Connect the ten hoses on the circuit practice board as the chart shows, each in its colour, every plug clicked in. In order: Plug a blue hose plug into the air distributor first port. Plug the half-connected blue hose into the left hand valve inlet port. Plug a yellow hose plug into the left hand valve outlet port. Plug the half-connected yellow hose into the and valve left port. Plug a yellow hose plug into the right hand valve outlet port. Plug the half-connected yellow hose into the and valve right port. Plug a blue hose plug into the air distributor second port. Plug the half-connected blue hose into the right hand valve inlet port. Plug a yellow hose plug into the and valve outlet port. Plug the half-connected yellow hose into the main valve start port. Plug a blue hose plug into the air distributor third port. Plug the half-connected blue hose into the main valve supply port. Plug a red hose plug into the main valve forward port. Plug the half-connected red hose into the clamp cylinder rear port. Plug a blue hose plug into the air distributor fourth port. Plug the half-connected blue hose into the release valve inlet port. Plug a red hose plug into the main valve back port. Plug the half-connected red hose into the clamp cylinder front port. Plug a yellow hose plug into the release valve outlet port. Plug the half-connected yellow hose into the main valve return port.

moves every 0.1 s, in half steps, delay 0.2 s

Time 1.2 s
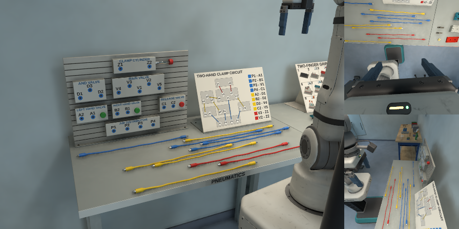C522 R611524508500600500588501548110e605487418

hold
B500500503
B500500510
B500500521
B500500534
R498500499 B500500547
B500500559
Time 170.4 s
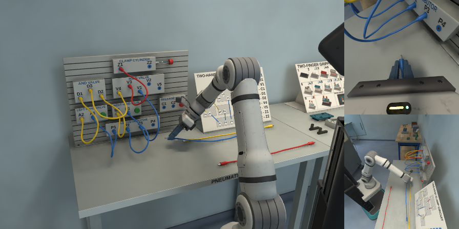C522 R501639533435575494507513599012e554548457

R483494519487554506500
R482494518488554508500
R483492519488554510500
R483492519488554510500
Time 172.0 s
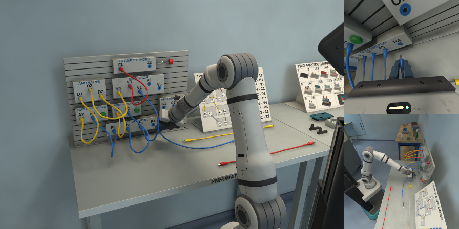C522 R486635547445569548584544533012e548544446

R499500502
R495500512
R490500524
R489500528
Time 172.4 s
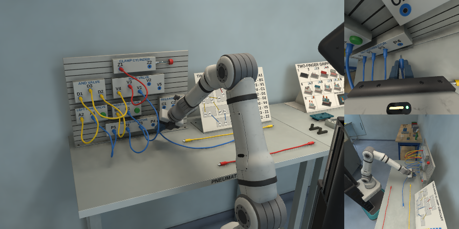C522 R486635547445569548584544533012e548544447

R490500524
R493498521
R493498519
R494500516
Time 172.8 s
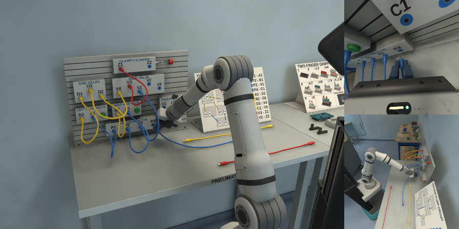C522 R484635552445569548584543533012e546546450

R493502512
R495498512
R496498509
R497498511
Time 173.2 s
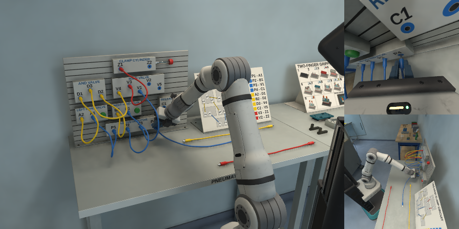C522 R483635555445569547584544533012e545547453

R495498512
hold
hold
R499498504
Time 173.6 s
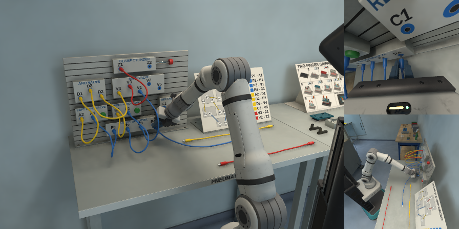C522 R483635555445570546584544533012e545548454

R500498500
R502496499
hold
R501496502
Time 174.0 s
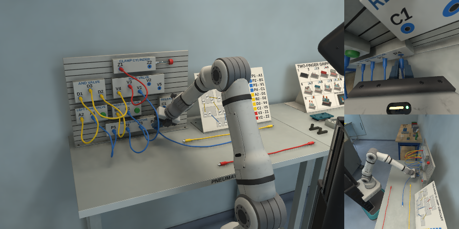C522 R483635555445569547584544533012e545547453

R499496504
R500498506
R498500509
R498498509
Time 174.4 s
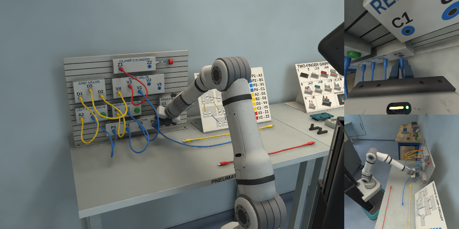C522 R483634556445569547584544533012e545547453

R498500509
hold
hold
hold
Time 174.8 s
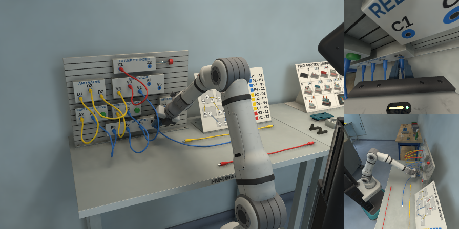C522 R483634557445569547583544534012e545548454

R498500507
R497500511
R496500514
R494500516
R493500519
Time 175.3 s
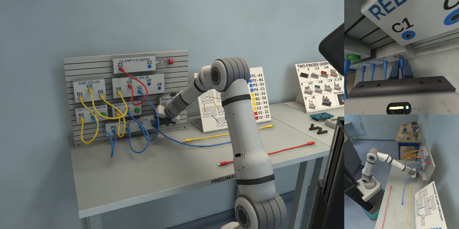C522 R482634557445569547583544534012e545548455

R494500516
R496498516
hold
hold
